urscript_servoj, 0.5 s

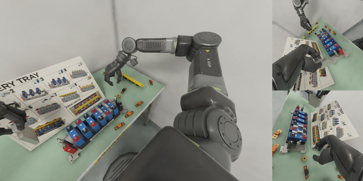R joints 119 63 -118 103 124 -53 -43, 457 -239 152, 0 0 -100, 34 94 0, 22, tips 15 28 125, 23 65 126, 6 65 125, -10 40 66, -21 39 59. L joints 78 51 -52 109 105 -84 -25, 417 156 213, 0 0 -100, -13 99 0, 7, tips 15 -36 124, 24 -58 125, 6 -58 125, -10 -42 56, -22 -41 51. Torso joints 262. Base. Head -42 45. Camera 85 -55 530, 48 -47 -74, -67 -74 4
servoj([2.0826, 1.1011, -2.0593, 1.8025, 2.1704, -0.9225, -0.7498]) # right
rq_move(198) # right
set_thumb([0.015, 0.028, 0.125]) # right
set_index([0.023, 0.065, 0.126]) # right
set_middle([0.006, 0.065, 0.125]) # right
set_ring([-0.010, 0.040, 0.066]) # right
set_little([-0.021, 0.039, 0.059]) # right
servoj([1.3607, 0.8898, -0.9126, 1.8982, 1.8309, -1.4645, -0.4415]) # left
rq_move(236) # left
set_thumb([0.015, -0.036, 0.124]) # left
set_index([0.024, -0.058, 0.125]) # left
set_middle([0.006, -0.058, 0.125]) # left
set_ring([-0.010, -0.042, 0.056]) # left
set_little([-0.022, -0.041, 0.051]) # left
set_torso([0.262])
set_base([0.000, 0.000, 0.0000])
set_head([-0.7321, 0.7869])

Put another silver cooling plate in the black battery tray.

servoj([2.0776, 1.1011, -2.0613, 1.8029, 2.1693, -0.9177, -0.7521]) # right
set_thumb([0.015, 0.029, 0.125]) # right
set_little([-0.021, 0.039, 0.060]) # right
servoj([1.4476, 0.6432, -0.9958, 2.0021, 1.6951, -1.4018, -0.0998]) # left
rq_move(255) # left
set_thumb([0.017, -0.055, 0.117]) # left
set_index([0.022, -0.048, 0.122]) # left
set_middle([0.005, -0.048, 0.121]) # left
set_ring([-0.010, -0.043, 0.056]) # left
set_little([-0.021, -0.041, 0.052]) # left
set_torso([0.264])
set_base([0.000, 0.000, 0.0002])
set_head([-0.7293, 0.7870])
